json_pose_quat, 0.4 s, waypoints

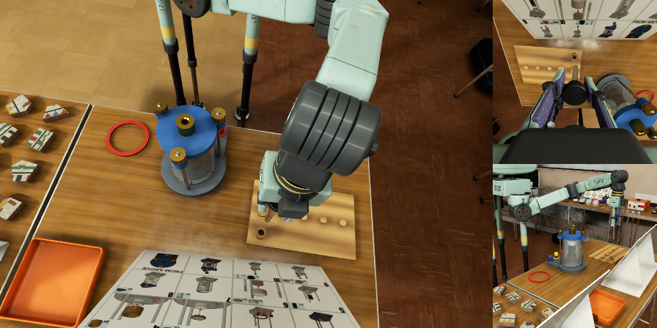R 740 210 1006, -1 0 -100, 0 -100 0, 33. Base. Camera 883 134 1457, -43 4 -90, -8 99 8
{"arm": {"position": [0.740, 0.210, 1.006], "rotation": [0.001, 1.000, 0.002, -0.004], "gripper": 0.033}, "base": [0.000, 0.000, 0.000]}

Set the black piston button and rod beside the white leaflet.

{"arm": {"position": [0.743, 0.214, 0.926], "rotation": [0.001, 1.000, 0.002, -0.002], "gripper": 0.027}}
